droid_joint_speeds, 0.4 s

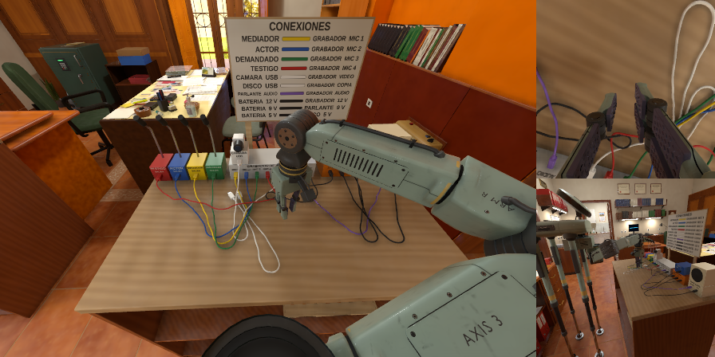R joints 76 108 -75 126 111 -89 26, 598 -55 80, 4 1 -100, -44 90 -1, 22. Torso joints 617. Base. Head 0 41. Camera 240 0 504, 75 0 -66, 0 -100 0

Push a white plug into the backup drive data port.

[-0.18, -0.04, 0.04, 0.27, 0.03, 0.00, 0.26, 0.82, 0.001, 0.000, 0.000, 0.000, 0.00, 0.00]
